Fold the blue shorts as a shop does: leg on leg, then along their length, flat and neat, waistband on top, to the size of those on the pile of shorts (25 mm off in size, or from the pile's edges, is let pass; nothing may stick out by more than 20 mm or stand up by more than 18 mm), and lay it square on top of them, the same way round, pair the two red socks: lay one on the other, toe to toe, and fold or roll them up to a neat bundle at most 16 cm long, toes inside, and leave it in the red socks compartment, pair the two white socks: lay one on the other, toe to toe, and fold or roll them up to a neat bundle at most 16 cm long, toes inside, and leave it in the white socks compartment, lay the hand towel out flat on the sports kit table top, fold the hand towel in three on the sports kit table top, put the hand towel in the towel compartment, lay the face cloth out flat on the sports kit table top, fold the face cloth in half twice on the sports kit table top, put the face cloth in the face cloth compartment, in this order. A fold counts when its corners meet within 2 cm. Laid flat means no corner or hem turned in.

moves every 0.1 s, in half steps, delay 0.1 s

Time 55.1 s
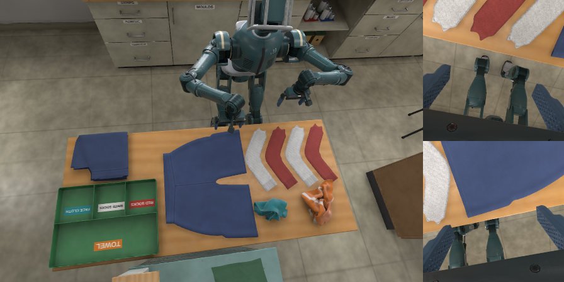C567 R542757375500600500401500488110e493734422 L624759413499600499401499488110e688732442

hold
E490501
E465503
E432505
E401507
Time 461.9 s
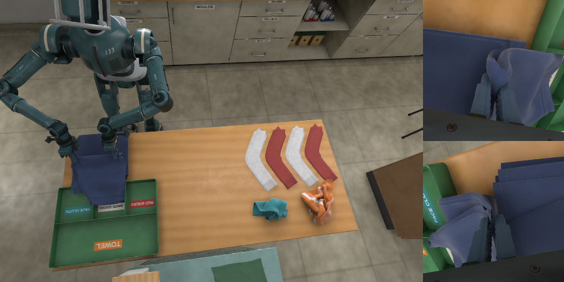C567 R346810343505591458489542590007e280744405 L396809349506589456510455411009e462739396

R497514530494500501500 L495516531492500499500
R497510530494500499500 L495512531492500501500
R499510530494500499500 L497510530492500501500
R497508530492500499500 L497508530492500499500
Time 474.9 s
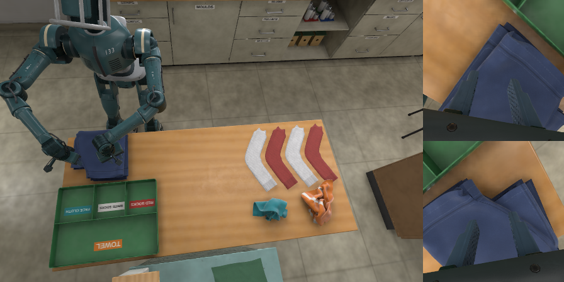C567 R353797338500600500405500530040e304729393 L401796342500600498417499444040e455738394

R488512527502530500500 L498512528500464500500
R488512527502530500500 L498512528500466500500
R488510527500530500500 L500510528500466500500
R489510529500530500500 L498510528500464500500
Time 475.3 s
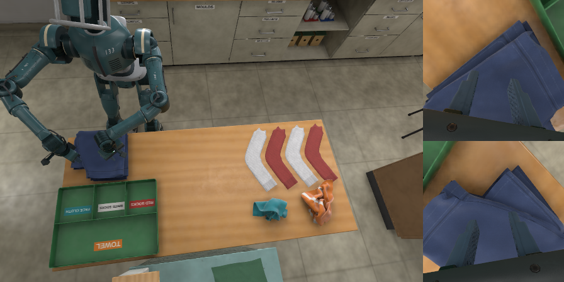C567 R350799343500600500414500551040e298729395 L401799348500600499434499425040e459739395

R487510529500530500500 L499510532500464500500
R487510529500528500500 L499508534500464500500
R487512531500528500500 L499510534500464500500
R487514533500528500500 L499512534502466500500
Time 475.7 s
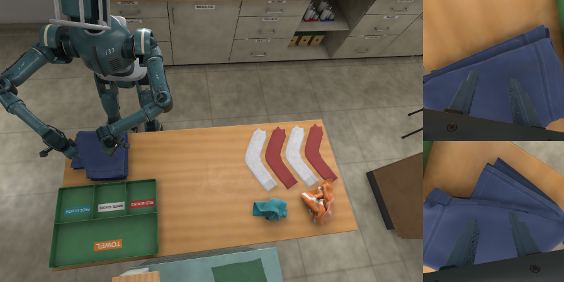C567 R348802349500600500427500568040e293728397 L400801355501600498457499410040e463740397

R487514533502530500500 L497514534502466500500
R487514531502530500500 L497516534500464500500
R489518529500528500500e483498510 L495518531500464500500
R490518525500526500500e487496509 L494518525500468500500e506502503
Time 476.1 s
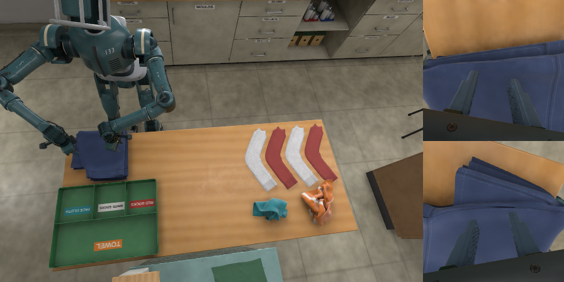C567 R345804355500600500442500581040e287729400 L400803361501600499478499402040e466742398

R493512515500516500500 L497512514500480500500
R497504506500506500500 L501504506500492500500
hold
hold
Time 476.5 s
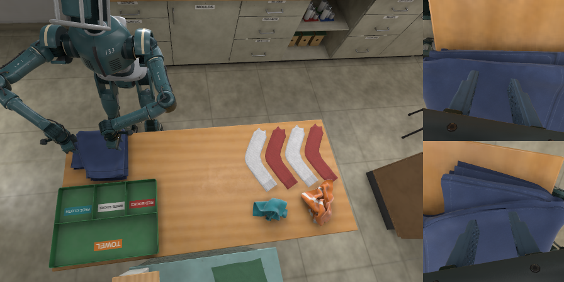C567 R344807359500600500452500588040e285728401 L400806365501600499494499400040e467742398

R498510500500504500500 L500510502500496500500
R494520503500506500500 L500520504500492500500
R493530507500510500500 L499530508500488502500
R493534509500512500500 L499534510500486502500
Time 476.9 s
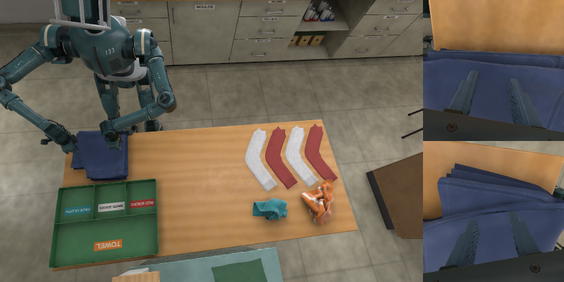C567 R343810359500600500455500589040e285729401 L400809365501600499498499400040e467743398

R493538511500514500500 L497536512500484500500
R493538511500514500500 L497534510500484500500
R493530511500510500500 L497526510500488500500
R495520509500506500500 L499518506500492500500
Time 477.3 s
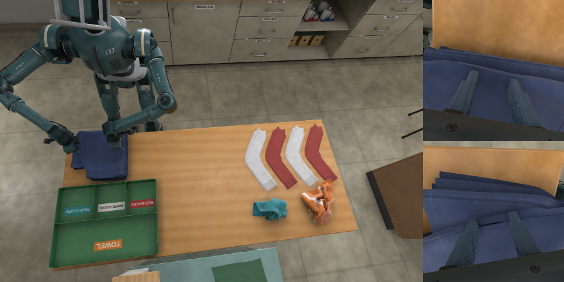C567 R342817361500600500464500593040e284733401 L399816367501600499509499400040e467747399

L500510504
R498504502 L500504502
hold
hold
hold
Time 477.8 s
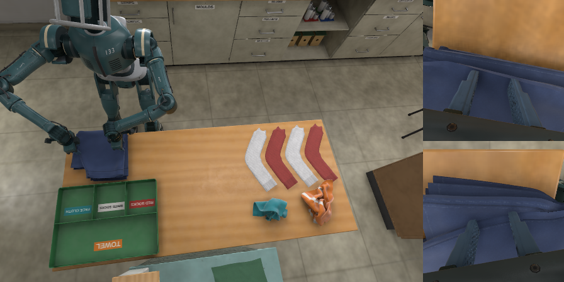C567 R341819362500600500465500594040e284734402 L399818368501600499511499401040e467749399

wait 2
R500502500 L500502500
hold
R500504500 L500504500
L500504500
R500504500
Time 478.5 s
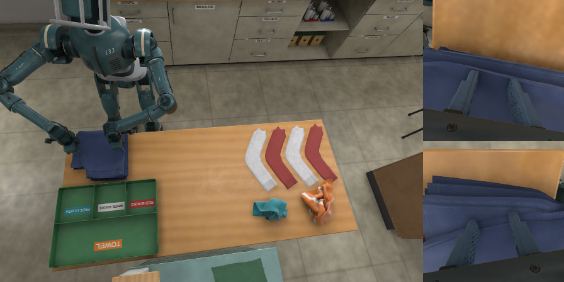C567 R341820362500600500465500594040e284734402 L399818368501600499511499401040e467749399

L500502500
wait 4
L500502500
R500502500
hold
L500502500
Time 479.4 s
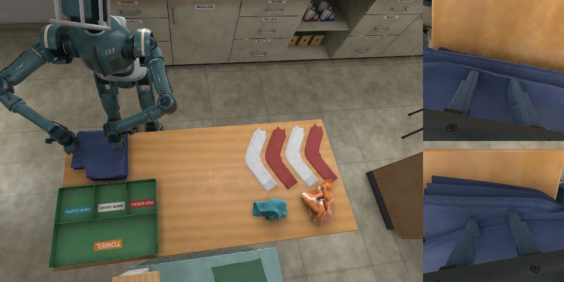C567 R341820362500600500465500594040e284734402 L399819368501600499511499401040e466749399

R500502500
hold
L500502500
R500502500
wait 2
R500502502 L500502502
R499502508 L499502508
R497502512 L499502512
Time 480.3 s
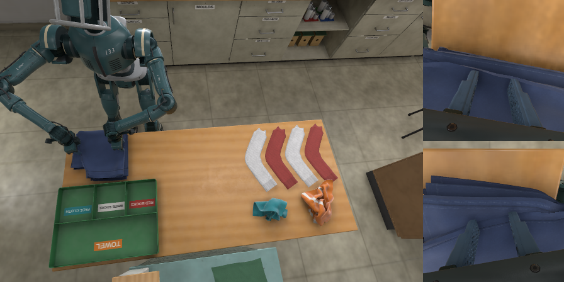C567 R341820363500600500465500594040e284735402 L399819368501600499511499401040e466749399

R497502514 L499502514
R499502514 L499502512
R499502514 L497502512
R499502514 L497502514
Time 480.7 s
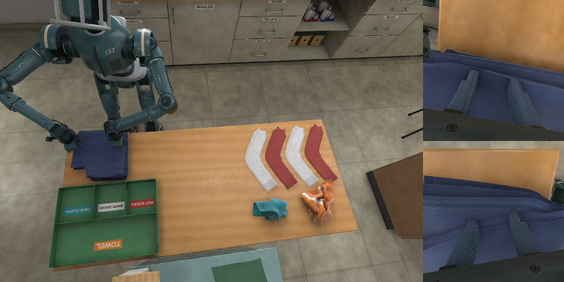C567 R341820365500600500466500594040e282734403 L399819371501600499511499401040e467750399

R497502514 L497502514
R497502512 L499502510
R499502506 L499500506
hold
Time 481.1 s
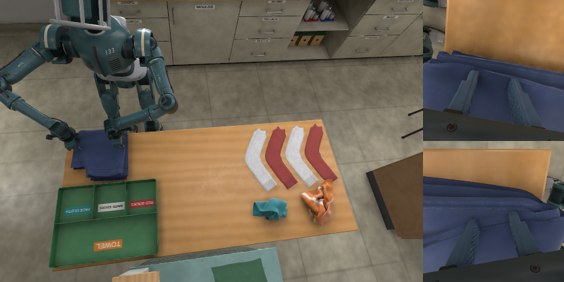C567 R340820368500600500465500594040e281734403 L399819373501600499511499401040e468750400

hold
hold
R500494500 L500492500
R500484500 L500486500
R500482498 L502484498
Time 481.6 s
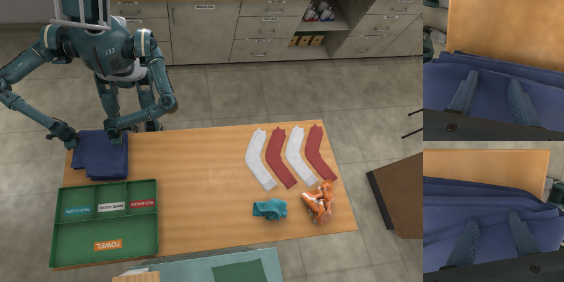C567 R340820368500600500466500594040e281734404 L399818374501600499511499401040e468750400

R497486492 L501488494
R490492481 L503494484
R485498471 L504498478
R490506473 L502504478
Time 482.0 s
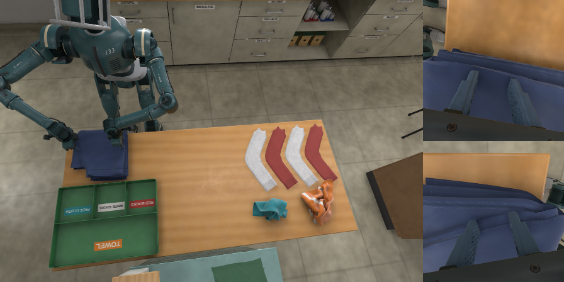C567 R339817365500600500465500594040e281733404 L399816371501600499511499401040e468748400

R498512478 L501508484
R501514486500498500500 L499512490
R501514492 L501512494
R500510496
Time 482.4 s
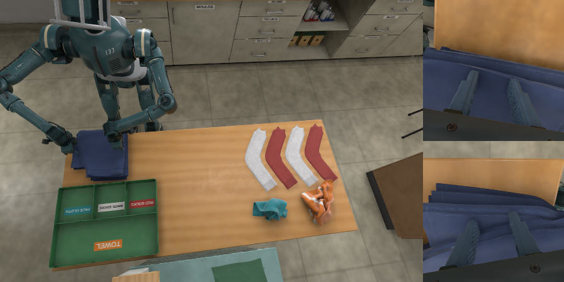C567 R338819361500600500465500594040e282734403 L399818368501600500511499401040e467749399

hold
L500500500
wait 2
R500502500 L500502500
L500504500
R500504500 L500504500
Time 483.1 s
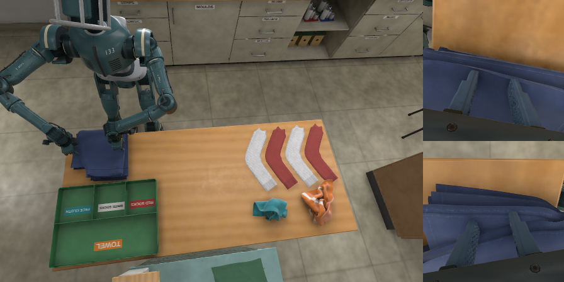C567 R338821361500600500465500594040e283735402 L399819368501600499511499401040e467749399

R500506500 L500504500
R500506500 L500506500
hold
R500504500
